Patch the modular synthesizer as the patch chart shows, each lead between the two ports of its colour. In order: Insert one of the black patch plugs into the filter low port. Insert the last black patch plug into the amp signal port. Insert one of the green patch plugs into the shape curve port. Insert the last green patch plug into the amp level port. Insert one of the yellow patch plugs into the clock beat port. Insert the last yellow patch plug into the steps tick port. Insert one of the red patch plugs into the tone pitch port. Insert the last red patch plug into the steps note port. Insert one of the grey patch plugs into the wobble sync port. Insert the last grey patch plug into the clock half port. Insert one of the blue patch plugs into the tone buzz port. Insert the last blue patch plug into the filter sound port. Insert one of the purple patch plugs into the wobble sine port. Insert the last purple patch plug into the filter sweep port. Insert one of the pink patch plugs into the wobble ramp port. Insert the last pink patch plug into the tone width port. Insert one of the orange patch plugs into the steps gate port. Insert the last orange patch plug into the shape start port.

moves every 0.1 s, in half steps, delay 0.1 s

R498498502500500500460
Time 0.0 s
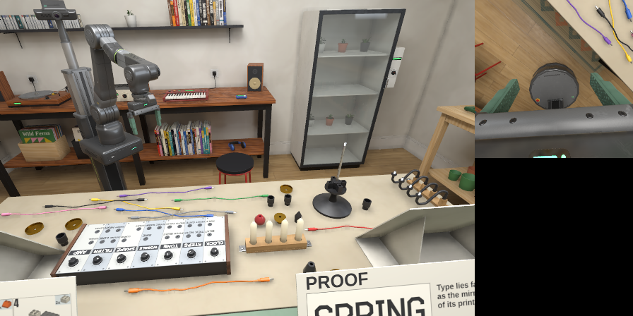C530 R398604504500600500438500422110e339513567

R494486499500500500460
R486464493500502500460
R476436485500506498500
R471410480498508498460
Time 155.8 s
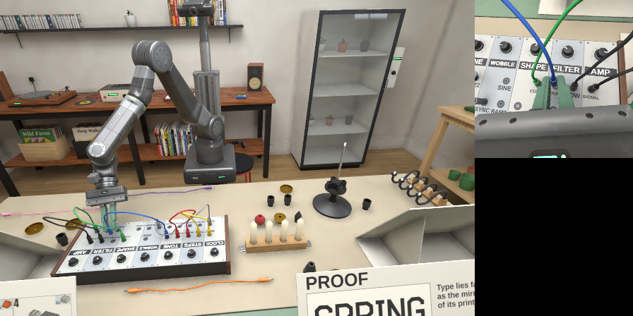C530 R398643388517572433403500476010e426529467

hold
hold
hold
R500508500
R498510500
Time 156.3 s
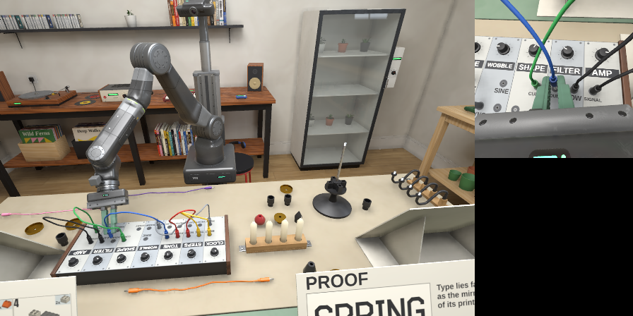C530 R399643388517572432403500476010e426529467

R500510500
R502512498
R502514498
R500512498
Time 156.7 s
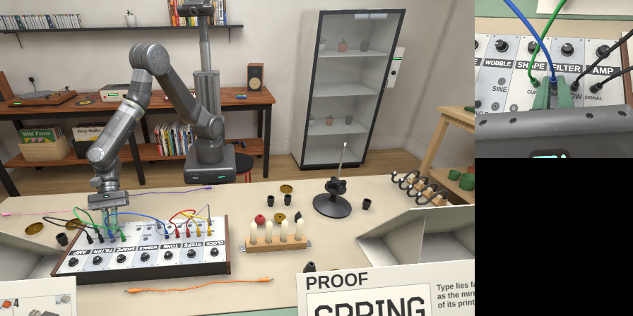C530 R398645388517572432403500476010e425530466

R502508500
hold
hold
R502512500
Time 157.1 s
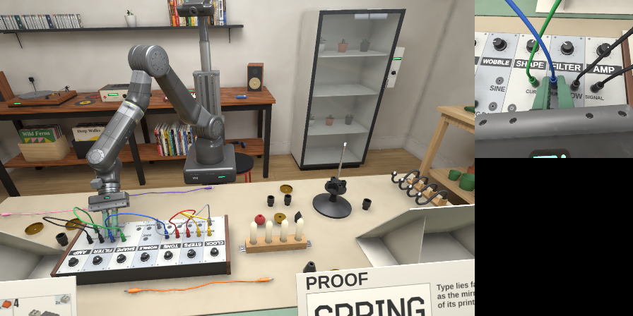C530 R398646389517571432403500476010e425530466

R502518500
R502522500
R502522500
R502522500
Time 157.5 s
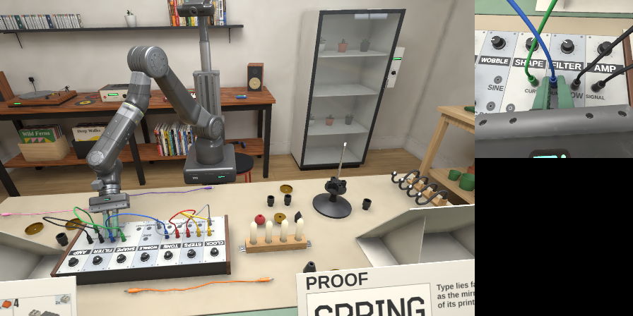C530 R398648389517571431403499476010e423532465

hold
R502516500
hold
R502512500
R502506500
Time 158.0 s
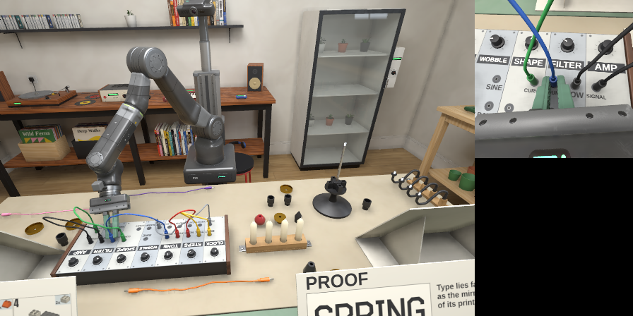C530 R398648389517570431403500476010e423532465

hold
hold
R502504500502498500516
hold
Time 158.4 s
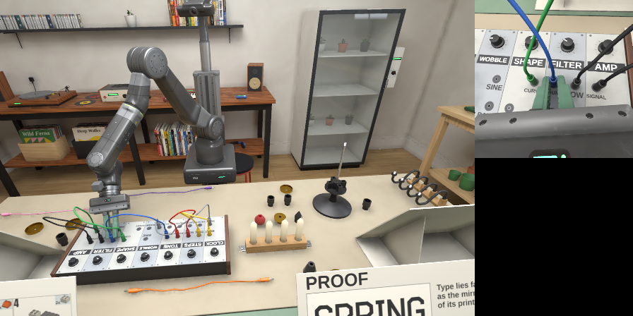C530 R398648389517571432403500476010e423532465

hold
hold
hold
hold
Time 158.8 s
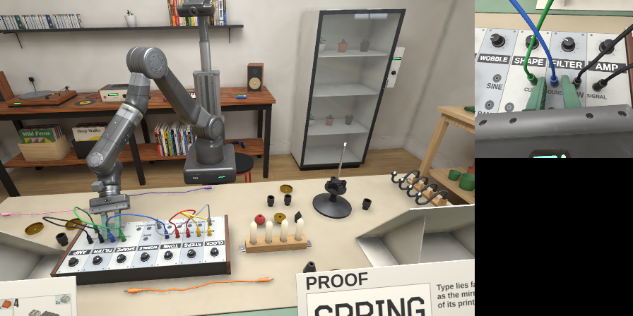C530 R398649389517571432403500475026e423532465

R500500500
R495482513
R492464528502502500500
R496458550507504503500
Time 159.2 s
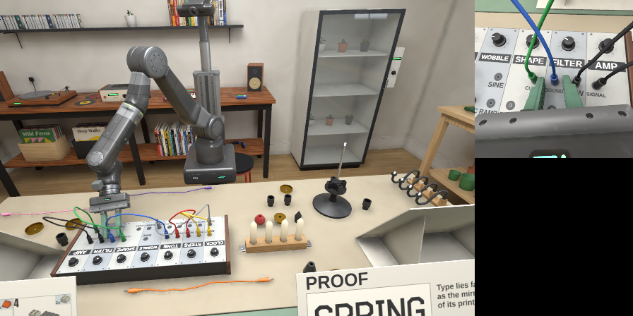C530 R398646391517571432403500475026e425528469

R502464567515508503500
R510490586528516504500
R517516599540524506500
R521532610548530506500
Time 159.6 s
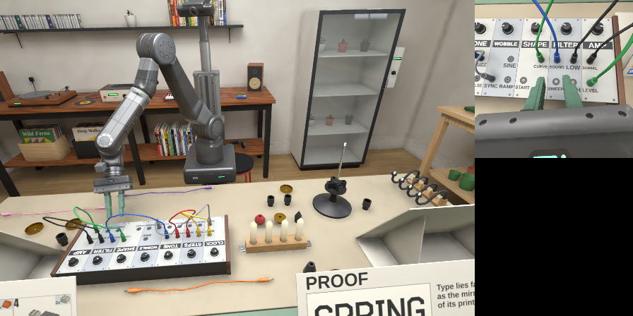C530 R398640408510581443401501485026e434519479

R525538617552534503500
R533542616553538499500
R540542610553540497500
R543532597548544494500
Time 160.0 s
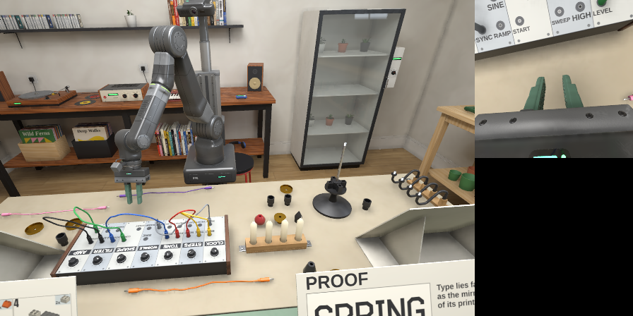C530 R405648434499597476401502511026e441516481

R548522584543550491500
R565508564534556489500
R580496549530558486500
R594502558531554481500
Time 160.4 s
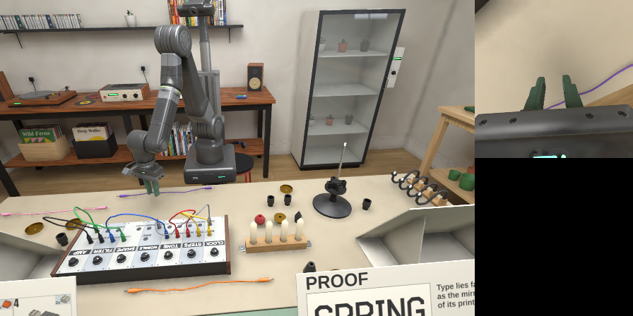C530 R417651451503600504413501549026e447515481

R603512570533550475500
R599514573534550466500
R589508565531550463500
R581498554527548462500
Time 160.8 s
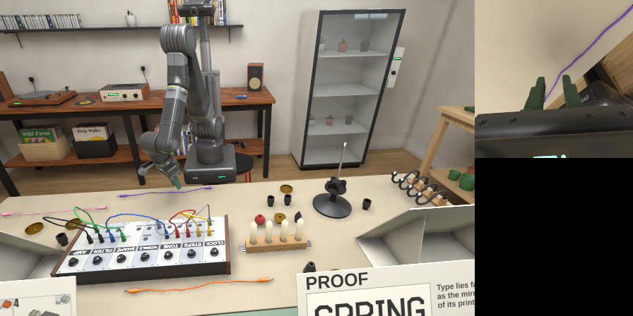C530 R438652466528593522438500579026e447516479

R575488544522550461500
R565484529516550462500
R559488516511548465500
R546504507507538474500
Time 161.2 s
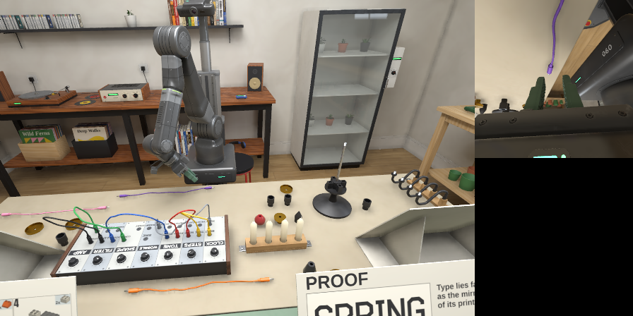C530 R454649475560578518471501596026e441517479

R533520501505524483500
R518518496502512491500
hold
hold
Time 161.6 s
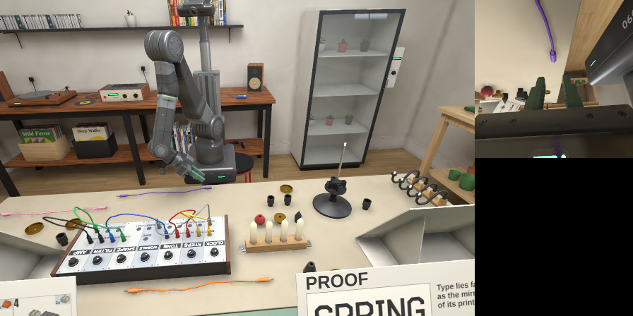C530 R460651476570571509487500599026e437521475

hold
R508522500
R519542504
R519548504
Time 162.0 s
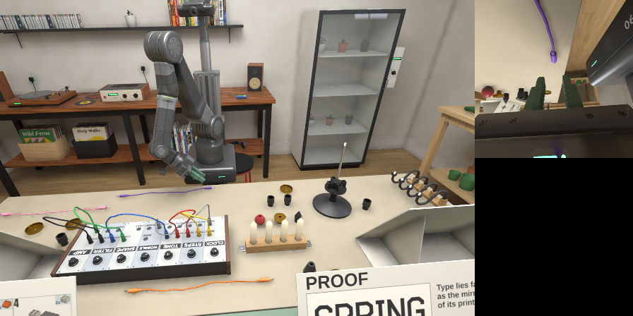C530 R461654477570571509486500599026e435524470

R515544503500498502500
R512538499
R510530498
R505516497
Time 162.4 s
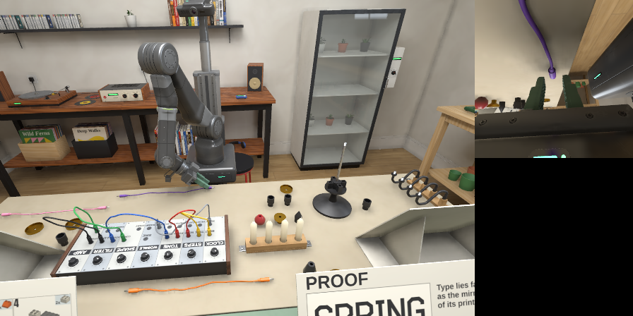C530 R465663477570571510486500599026e433531461

R502506498
hold
hold
R499502496500500500474
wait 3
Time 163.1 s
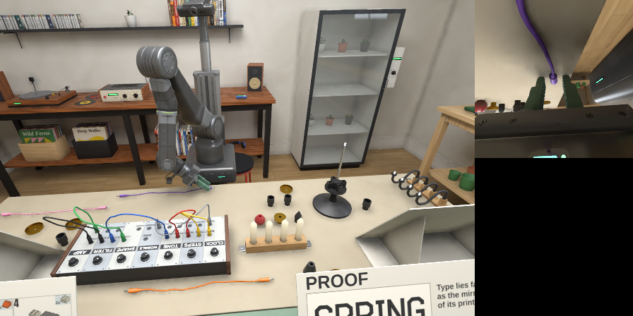C530 R465664477570571510486500599026e433531460

hold
hold
hold
hold
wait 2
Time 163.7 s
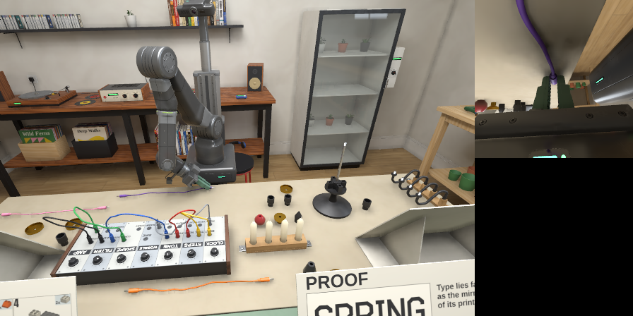C530 R465664477570571510486500599010e433531460

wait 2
R496488491500494502500
R490474480500486502500
R479480459499470506500
R467492442498456509500
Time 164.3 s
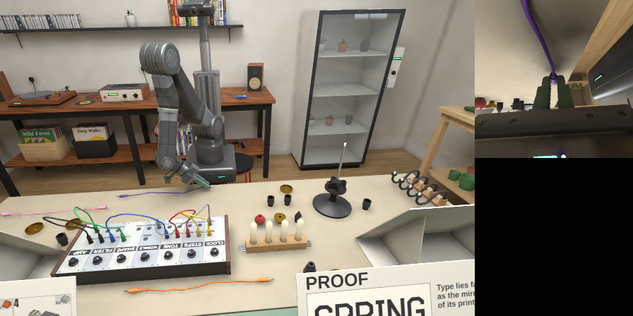C530 R463660475568572516478500597010e439527463

R454500426494448511500
R444498420491444516500
R439480417488444519500
R436462418482446520500
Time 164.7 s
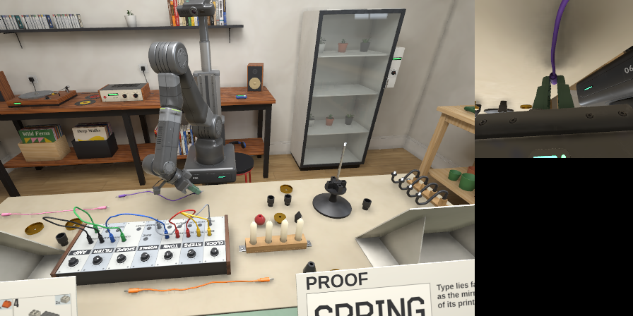C530 R450657456546581537437500577010e446528461

R431454423478446521500
R430460429476446519500
R433480436473448518500
R439498443473452516500
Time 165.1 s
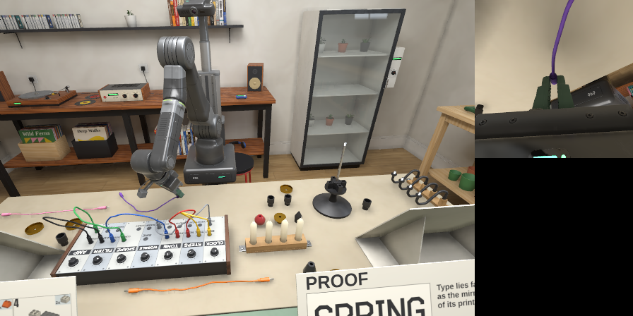C530 R436649443521591535414501550010e450524465

R450502447474462512500
R461498451475474509500
R477498470483488506500
R494502489
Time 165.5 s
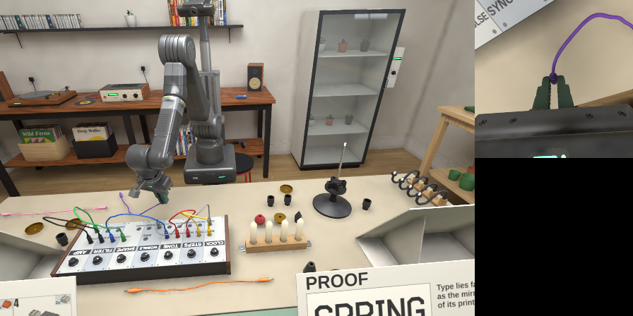C530 R426649432506597521404500527010e450523467

hold
hold
R487494476488494502500
R471484451475490505500
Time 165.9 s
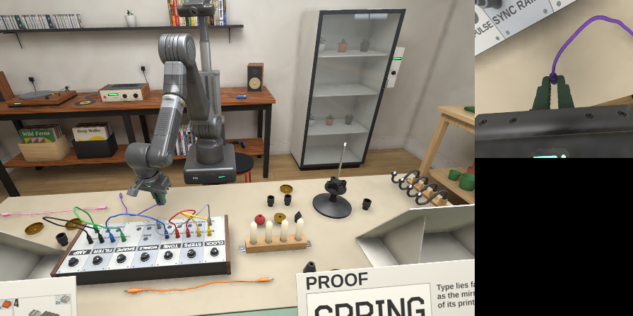C530 R426649431505598519404500526010e450522468

R461474433465488507500
R459464421455484510500
R463458414449482509500
R476458413444480508500
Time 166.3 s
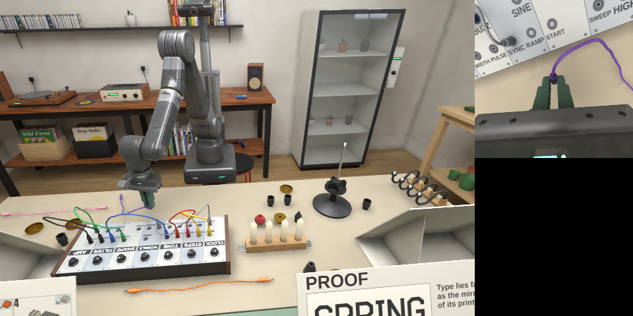C530 R417642416499599490401501515010e448519474

R493470418444476504500
R511482426447472501500
R523496442455472499500
R528508457463474498500
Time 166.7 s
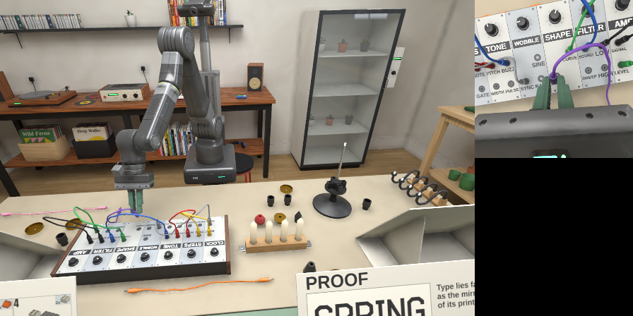C530 R416635400503588452400501496010e446518476

R529516465469476496500
R528522469472478496500
R523530475478482494500
R519536482485488495500
